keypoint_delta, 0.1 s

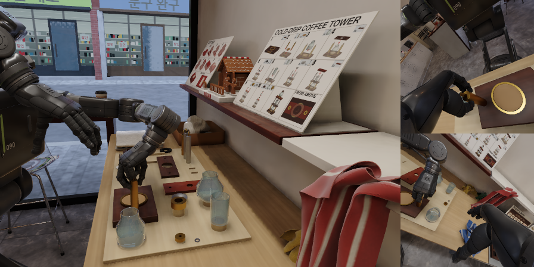R -276 186 531, 0 100 0, 99 0 16, 96, tips 15 -12 123, 21 106 124, 4 106 125, -13 107 122, -28 104 102. L -201 377 759, 0 100 0, 87 0 49, 18, tips 14 -28 124, 24 -61 125, 6 -62 125, -10 -42 56, -22 -41 51. Base. Camera 1281, 1 27 96, 100 -2 0

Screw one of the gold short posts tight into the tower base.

R500500500500500500500500500t500500500 L500500500486499494513499507t500490497i499506498m500503499r500500500l501501501 B500500500
